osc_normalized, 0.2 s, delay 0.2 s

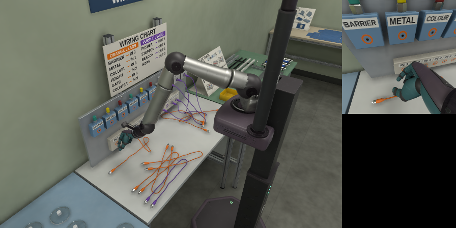R 578 372 119, 22 53 -81, 87 -49 -8, 9, tips 15 29 124, 15 64 125, 7 43 74, -10 40 66, -22 40 59. Base. Camera -253 1022 1055, 49 -66 -58, -80 -59 0

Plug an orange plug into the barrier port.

[-0.013, 0.095, -0.115, -0.009, -0.039, 0.204, 0.80, 0.000, 0.000, 0.000, 0.000, 0.000, 0.000, 0.000, 0.000, 0.000, 0.000, 0.000, 0.000, 0.000, 0.000, 0.000, 0.000, 0.000, 0.000]
